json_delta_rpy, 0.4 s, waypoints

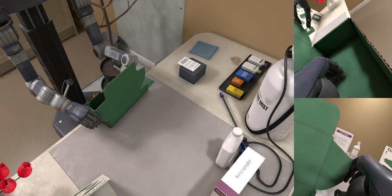R 595 -144 887, 40 36 -85, 88 10 46, 24, tips 15 28 125, 20 67 125, 5 66 126, -12 67 121, -27 69 109. L 512 59 768, 1 0 -100, -27 96 0, 46, tips 15 -16 124, 20 -76 126, 3 -77 125, -12 -79 122, -28 -80 109. Base. Camera 1198 -369 1719, -48 43 -76, 72 69 -6

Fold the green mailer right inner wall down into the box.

{"right": {"position": {"x": -51.2, "y": 31.3, "z": 1.5}, "rotation": {"roll": -0.2, "pitch": 0.4, "yaw": 0.5}, "grip": 0.24, "thumb": {"thumb_x": 0.1, "thumb_y": 0.0, "thumb_z": 0.0}, "index": {"index_x": 0.5, "index_y": -0.4, "index_z": 0.0}, "little": {"little_x": -0.1, "little_y": 0.0, "little_z": 0.0}}, "left": {"position": {"x": -2.1, "y": 1.2, "z": -8.4}, "rotation": {"roll": 1.1, "pitch": 0.6, "yaw": 0.1}, "grip": 0.52, "thumb": {"thumb_x": 0.1, "thumb_y": -0.2, "thumb_z": 0.0}, "index": {"index_x": 1.0, "index_y": -8.8, "index_z": 0.0}, "middle": {"middle_x": 1.0, "middle_y": -0.3, "middle_z": 0.0}, "ring": {"ring_x": 0.0, "ring_y": 0.1, "ring_z": 0.0}, "little": {"little_x": -0.1, "little_y": 0.1, "little_z": -0.3}}, "base": {"forward": -0.1, "left": 0.0, "turn_left": 0.0}}
